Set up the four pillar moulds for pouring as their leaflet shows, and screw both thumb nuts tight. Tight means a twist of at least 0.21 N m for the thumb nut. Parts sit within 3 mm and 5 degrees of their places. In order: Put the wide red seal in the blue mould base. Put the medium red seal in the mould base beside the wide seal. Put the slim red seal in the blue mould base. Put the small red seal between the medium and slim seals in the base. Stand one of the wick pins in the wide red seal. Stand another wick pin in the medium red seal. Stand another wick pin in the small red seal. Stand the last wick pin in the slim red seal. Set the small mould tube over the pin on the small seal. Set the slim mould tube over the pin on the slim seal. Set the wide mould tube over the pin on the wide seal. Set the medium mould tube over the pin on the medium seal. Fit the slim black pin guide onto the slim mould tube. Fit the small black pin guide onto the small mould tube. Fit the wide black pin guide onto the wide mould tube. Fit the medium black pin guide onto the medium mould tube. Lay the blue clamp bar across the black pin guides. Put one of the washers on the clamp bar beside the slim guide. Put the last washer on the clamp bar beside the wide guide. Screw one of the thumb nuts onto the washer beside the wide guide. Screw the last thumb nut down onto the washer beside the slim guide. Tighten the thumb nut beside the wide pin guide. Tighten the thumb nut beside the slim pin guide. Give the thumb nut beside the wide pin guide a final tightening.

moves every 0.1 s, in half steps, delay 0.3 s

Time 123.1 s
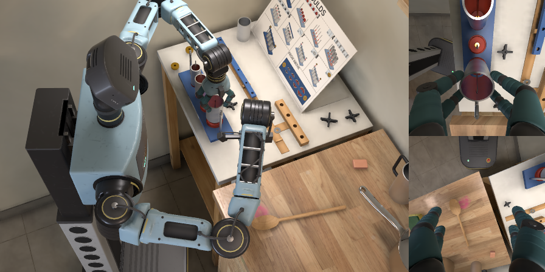C558 R530825434500600500499500600112t519434631i519566631m481566631r481434631e513800366 L508857504500600500593500537041t519529631i519472631m481471631r481529631e460800563

Lr500496499
hold
hold
L498504498
L501510496i501505499
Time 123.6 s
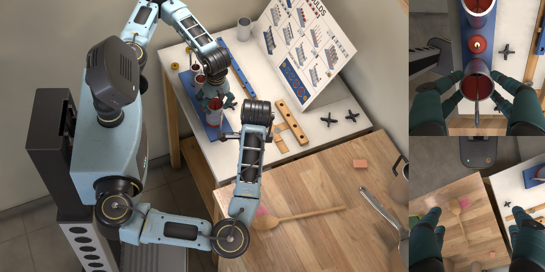C558 R530825434500600500499500600112t519434631i519566631m481566631r481434631e513800366 L508859504500600500593500537042t519529631i519471631m481471631r481529631e460801563

L501516496
L499516496
L498512498
hold
Lm501504499r501495499
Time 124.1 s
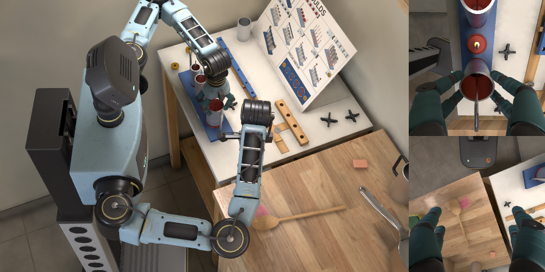C558 R530825434500600500499500600112t519434631i519566631m481566631r481434631e513800366 L508861504500600500593500537042t519529631i519471631m481471631r481529631e461801563

Lr501496499
L498500498r501496499
Li501504500m501504500
Lm501503500
Lt500499500i500501500m500501500r500499500
Lt500501500i500499500m500499500r500501500
Lt500504500i500497500m500497500r500503500
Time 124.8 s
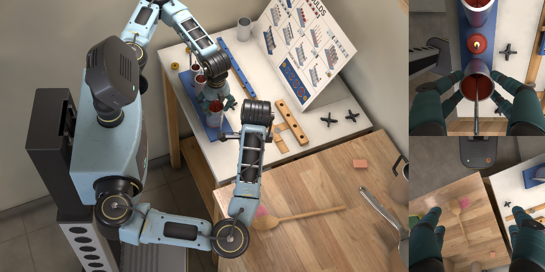C558 R530825434500600500499500600112t519434631i519566631m481566631r481434631e513800366 L508862504500600500593500537042t519529631i519471631m481471631r481529631e461802563

Lt500506500i500495500m500495500r500505500
Lt500508500i500492500m500492500r500508500
Lt500505500i500494500m500494500r500506500
hold
L498496498i500499500
L496476497
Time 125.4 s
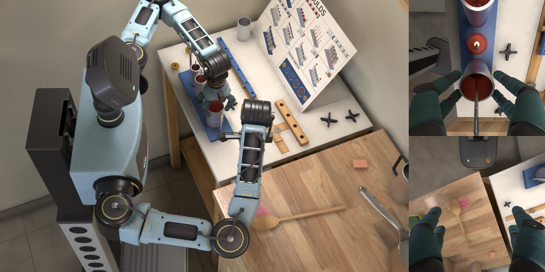C558 R530825434500600500499500600112t519434631i519566631m481566631r481434631e513800366 L509863504500600500593500537054t519536631i519465631m481465631r481534631e461802563

L498448500
L500410508500498500500
L505390524500494500500
L519408567502488500500
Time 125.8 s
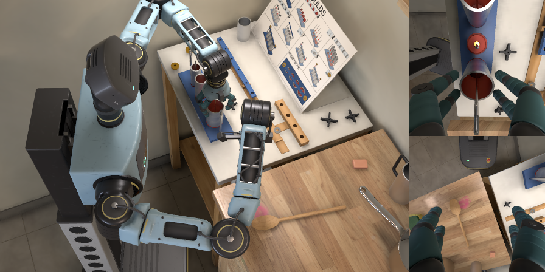C558 R530825434500600500499500600112t519434631i519566631m481566631r481434631e513800366 L509861504500600500593500537057t519537631i519463631m481463631r481537631e461802563

L531444613502484500500
L542482650502480500500
L546506669504476501500
L549520676504474499500
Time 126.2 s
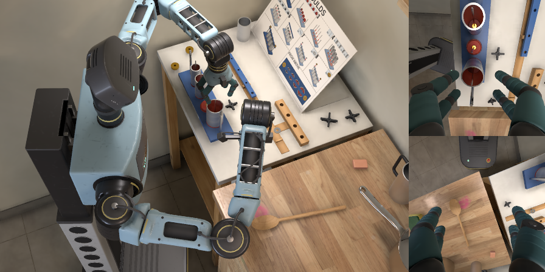C558 R530825434500600500499500600112t519434631i519566631m481566631r481434631e513800366 L510847510501600500591499541058t519537631i519463631m481463631r481537631e458798564

L550524678506472499500
L548528680506472499500
L548528680506472499500
L548530680506472499500
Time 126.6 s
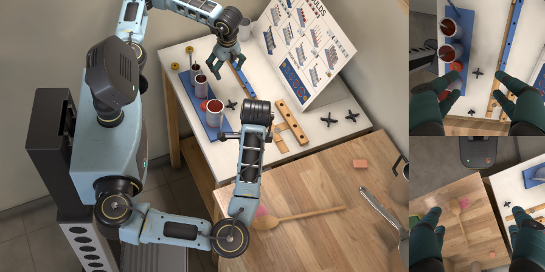C558 R530825434500600500499500600112t519434631i519566631m481566631r481434631e513800366 L518847535500600500586500552058t519537631i519463631m481463631r481537631e449795565

L548530680507472497500
L549532678507474497500
L547530673507474497500e574524489
L544528662507476497500e588520482
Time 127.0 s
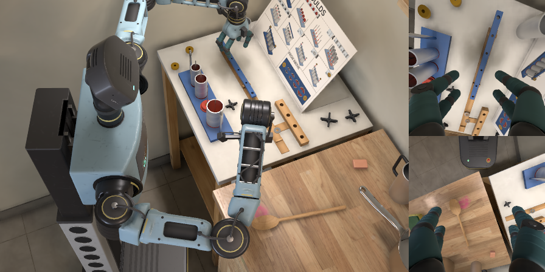C558 R530825434500600500499500600112t519434631i519566631m481566631r481434631e513800366 L526851563499600502577500564058t519537631i519463631m481463631r481537631e449796565

L537526645507476497500
L528526612508482500500
L517524577508488500500
L507518544
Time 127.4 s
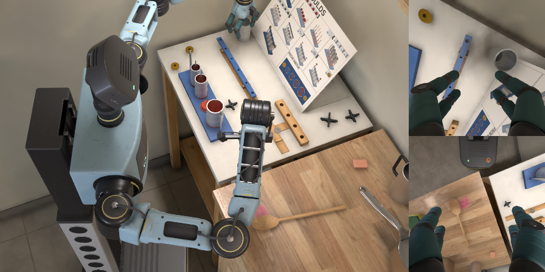C558 R530825434500600500499500600112t519434631i519566631m481566631r481434631e513800366 L534856589500600502568499574058t519537631i519463631m481463631r481537631e460800564

L502510521
L498504508504498499500
hold
hold
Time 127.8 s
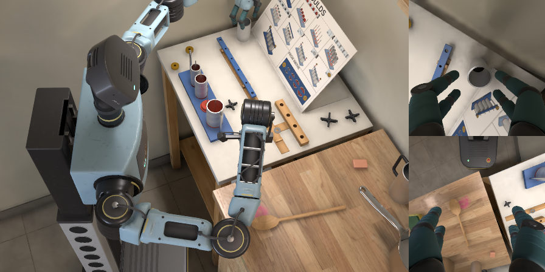C558 R530825434500600500499500600112t519434631i519566631m481566631r481434631e513800365 L537860602499600504563497578058t519537631i519463631m481463631r481537631e471802560

hold
L498510498t500496500i500504500m500504500r500496500
L500524498t500494500i500509500m500509500r500491500
L500532500t500496500i500503500m500504500r500496500
L498534500t500493499i500510499m500510499r500490499
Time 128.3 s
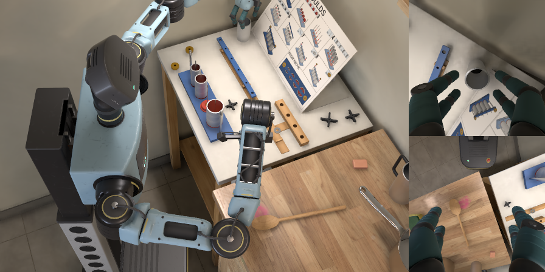C558 R530825434500600500499500600112t519434631i519566631m481566631r481434631e513800366 L537861603500600505562496578058t519537631i519463631m481463631r481537631e472802559

L498534498t500501500i500498500m500499500r500502500
L496530497t500501500i500498500
L496520497
hold
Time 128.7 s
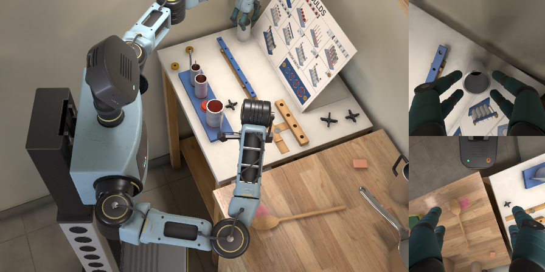C558 R530825434500600500499500600112t519434631i519566631m481566631r481434631e513800366 L537865603500600505562496578047t519532631i519469631m481469631r481531631e473803559

hold
hold
L498498498
hold
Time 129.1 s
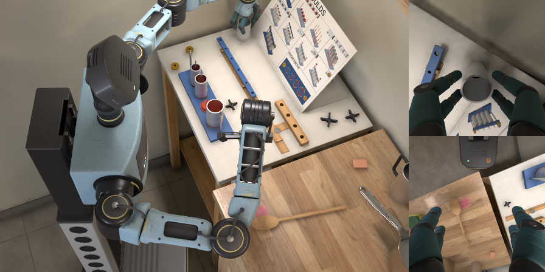C558 R530825434500600500499500600112t519434631i519566631m481566631r481434631e513800365 L537869603500600506562496578049t519532631i519468631m481468631r481533631e473805558

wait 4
L497496495
hold
hold
hold
Lt500495500i500505500m500505500r500495500
hold
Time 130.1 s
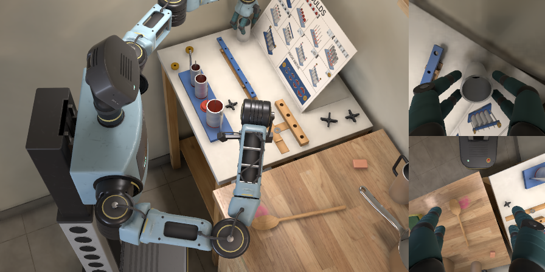C558 R530825434500600500499500600112t519434631i519566631m481566631r481434631e513800366 L537869603500600506562496578049t519532631i519467631m481468631r481533631e473805558

hold
Lt500495500i500505500m500505500r500495500
Li500504500r500495500
Li500505499m500505499r500495499
Lt500494499i500510498m500509498r500491498
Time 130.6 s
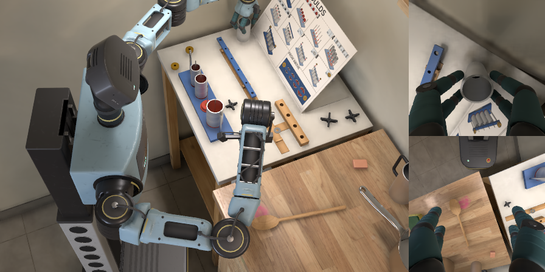C558 R530825434500600500499500600112t519434631i519566631m481566631r481434631e513800366 L537869603500600506562496578040t519528631i519472631m481472631r481529631e473805558

hold
L495494495t500494498i500509498m500509498r500492498
L493480486500502500500i500508498m500507498r500494498
L486464470t500496499i500506499m500505499r500495499
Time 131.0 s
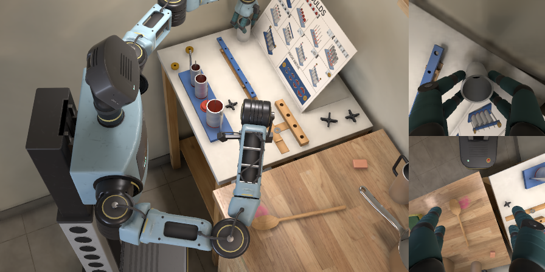C558 R530825434500600500499500600112t519434631i519566631m481566631r481434631e513800366 L537869603500600506562496578035t519525631i519475631m481476630r481524630e473805558

L473446441500506500500r500496499
L460436410500508500500i500507498
L445428380498510500500t500495499i500508498m500507498r500494499
L437424362498512500500t500494499i500509498m500508498r500493499
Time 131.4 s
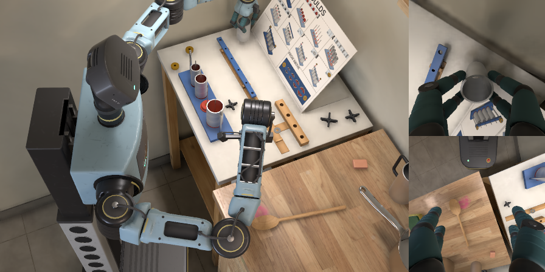C558 R530825434500600500499500600112t519434631i519566631m481566631r481434631e513800366 L537866601500600506563496578034t519525631i519475631m481476631r481524630e471804559

L433420351498512502500i500510497r500492498
L432420347498514502500m500508498
L432420345498514502500i500509498r500493498
L434420345497514504500
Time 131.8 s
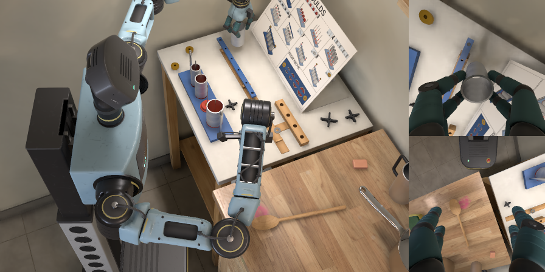C558 R530825434500600500499500600112t519434631i519566631m481566631r481434631e513800365 L529856584501600507567494574034t519525631i519475631m481476630r481524630e456798564

L434420347497514504500t499496499i500507499m500506499r500495499
L436420348497512504500
L434420347498512502500r500496499
L434424347497512504500i500506499
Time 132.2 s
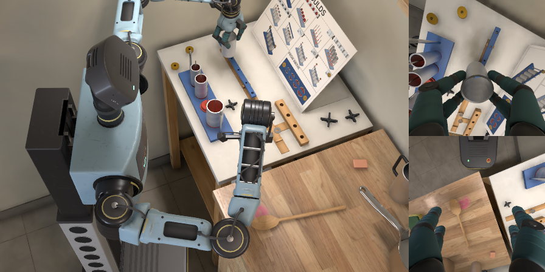C558 R530825434499600500499500600112t519434631i519566631m481566631r481434631e513800366 L520843560502600507572494569034t519525631i519475631m481476630r481524630e444794565

L434438349497512504500i500506498m500505498
L436460356497512504500
L449510383498510502500
L460558416498510502500
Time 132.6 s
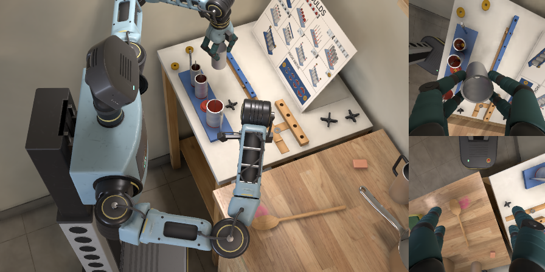C558 R530825434500600500499500600112t519434631i519566631m481566631r481434631e513800366 L510831537502600507576494565034t519525631i519475631m481476631r481524631e442793565

L475594452t500495498i500508498m500507498r500494498
L485610476t500494498m500508498r500493498
L491614492i500509498
L494612499t500494499i500510498m500510498r500492498
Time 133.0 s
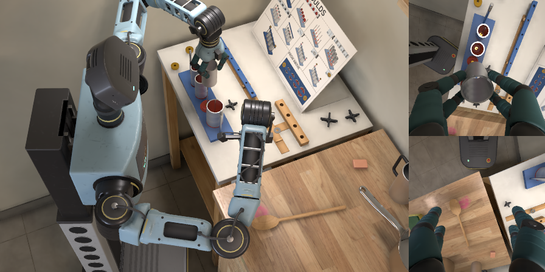C558 R530825434500600500499500600112t519434631i519566631m481566631r481434631e513800366 L503833520502600507579495560034t519525631i519475630m481476630r481524630e446793565

L496596501t500493499i500511497r500491498
L496576499
L496548499
hold
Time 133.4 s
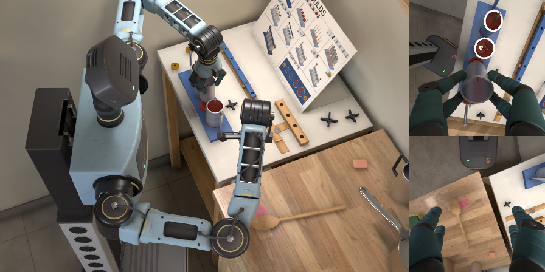C558 R530825434500600500499500600112t519434631i519566631m481566631r481434631e513800366 L502851518501600506580496560033t519525630i519475631m481476630r481524630e445794565

Lt499495499i500508498m500508498r500493498
Lm500507498r500494498
Lt499496499i500507499m500506499r500495499
hold
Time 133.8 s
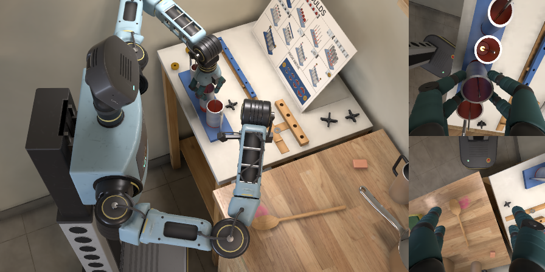C558 R530825434500600500499500600112t519434631i519566631m481566631r481434631e513800366 L502859519501600506580496559033t519524631i519475630m481476630r481523630e445794565

Li500506499
hold
Lr500495499
hold
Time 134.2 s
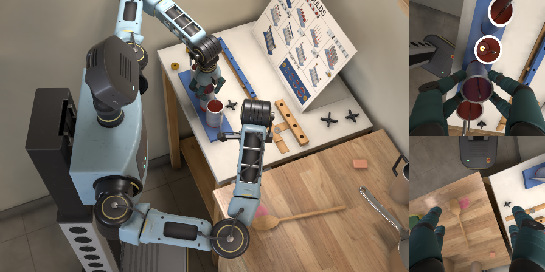C558 R530825434500600500499500600112t519434631i519566631m481566631r481434631e513800366 L502859519501600505580496559034t519525631i519475631m481476631r481524630e445794565

hold
L500506498
L503514496t500496499m500505498r500496499
L503518496
L500518498
L498518498m500506499r500495499
L496518497t499495499i500507498m500507499
Li500508498r500494499
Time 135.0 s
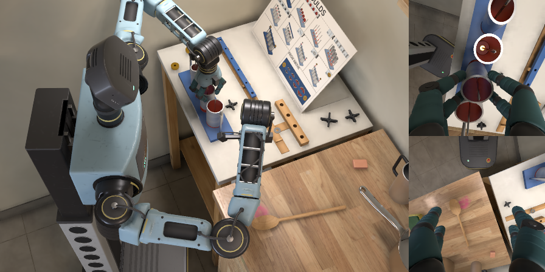C558 R530825434500600500499500600112t519434631i519566631m481566631r481434631e513800366 L502861518501600505580496559034t519525631i519475631m481476630r481524630e445795565

hold
L498502498
hold
Lt500496499i500506498m500506498r500495499
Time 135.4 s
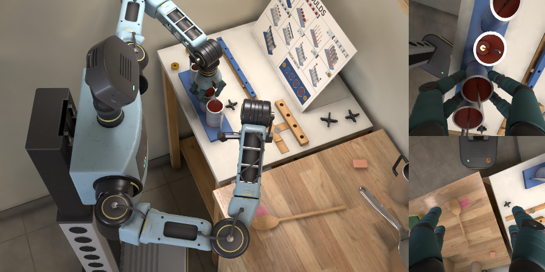C558 R530825434500600500499500600112t519434631i519566631m481566631r481434631e513800366 L502864518501600506580496559034t519525631i519475631m481476631r481524630e446795565

hold
Lt500497499i500505499m500504499r500497499
Lt500499500i500502500m500501500r500499500
Lt500501500i500499500m500499500r500501500
Lt500503500i500497500m500497500r500503500
Lt500505500i500495500m500495500r500505500
Lt500507500i500493500m500491500r500508500
Lm500493500
Lt500503500r500504500
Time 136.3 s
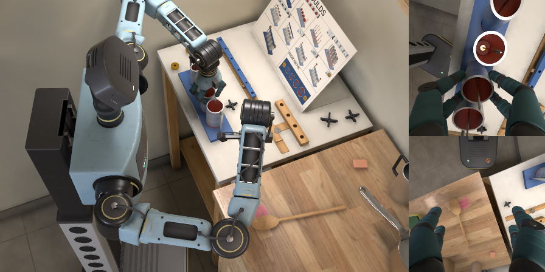C558 R530825434500600500499500600112t519434631i519566631m481566631r481434631e513800366 L503864518501600505580496559037t519527631i519474631m481475631r481525631e446796565

L496494499m500499500
L496474497
L499446494
L508406483
